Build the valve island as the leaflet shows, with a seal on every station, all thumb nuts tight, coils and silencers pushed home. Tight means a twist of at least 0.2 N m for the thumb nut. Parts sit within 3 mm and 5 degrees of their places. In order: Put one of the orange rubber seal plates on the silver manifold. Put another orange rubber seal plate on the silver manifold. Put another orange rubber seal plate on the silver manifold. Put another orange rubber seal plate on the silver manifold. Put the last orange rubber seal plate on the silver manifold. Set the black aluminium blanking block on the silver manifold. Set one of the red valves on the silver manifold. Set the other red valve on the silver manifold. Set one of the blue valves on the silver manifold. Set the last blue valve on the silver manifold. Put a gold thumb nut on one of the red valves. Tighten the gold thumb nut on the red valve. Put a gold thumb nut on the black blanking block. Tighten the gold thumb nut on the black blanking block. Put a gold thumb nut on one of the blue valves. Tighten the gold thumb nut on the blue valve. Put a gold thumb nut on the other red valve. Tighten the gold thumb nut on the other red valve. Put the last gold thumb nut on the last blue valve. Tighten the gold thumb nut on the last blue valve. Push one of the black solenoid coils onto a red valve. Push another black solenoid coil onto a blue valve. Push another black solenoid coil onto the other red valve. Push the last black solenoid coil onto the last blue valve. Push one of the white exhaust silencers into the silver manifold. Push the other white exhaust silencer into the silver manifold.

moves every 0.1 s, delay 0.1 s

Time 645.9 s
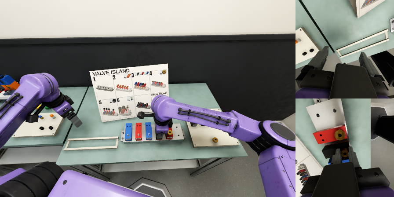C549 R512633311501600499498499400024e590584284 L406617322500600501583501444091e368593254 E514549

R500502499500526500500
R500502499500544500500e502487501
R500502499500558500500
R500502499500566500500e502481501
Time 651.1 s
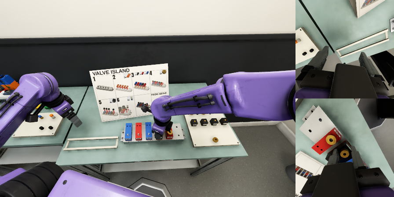C549 R512633310501600499456500410038e549518267 L406616322500600501583501444091e368592254 E514549

hold
hold
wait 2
R500499500500498500500
R500500500500490500500
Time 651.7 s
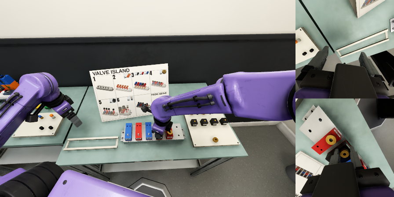C549 R512633310501600499456500410031e549518267 L406616322500600501583501444091e368592254 E514549

R500500500500480500500
R500500500499468500500
R500500500499458500500e522508511
R500500500500452500500
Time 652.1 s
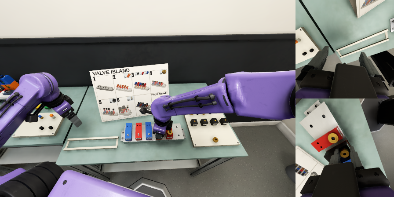C549 R512633310501600499472500404031e551518268 L406616322500600501583501444091e368592254 E514549

R500500500500451500500
R500500500500456500500e523510511
R501500500500465500500
R500500500500478500500
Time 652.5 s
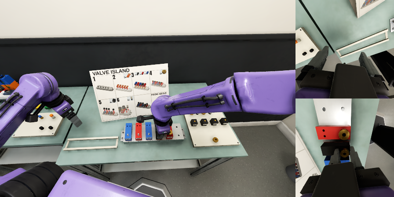C549 R512633311501600499530499404031e560522273 L406616322500600501583501444091e368592254 E514549

hold
hold
hold
hold
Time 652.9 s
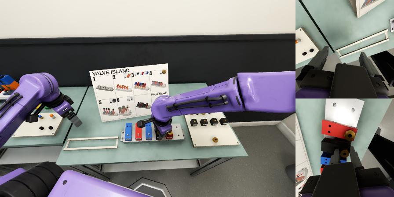C549 R512634311501600500543499410031e561523273 L406616322500600501583501444091e368593254 E514549

R500500500500500501469
hold
hold
R501500499500500500500
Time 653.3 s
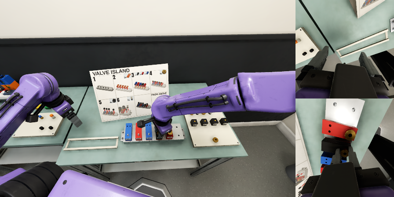C549 R512633311501600500543499410023e561523273 L406616322500600501583501444091e368593254 E514549

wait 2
R501500499500504500500
R501500499500508500500
R500500499500512500500
R500500499500513500500
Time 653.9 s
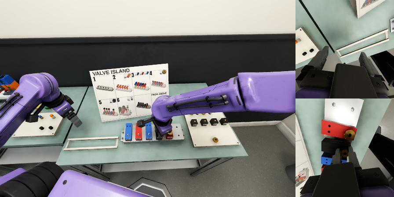C549 R512634311501600500538500407024e561523273 L406616322500600501583501444091e368593254 E514549

hold
R501500500
hold
hold
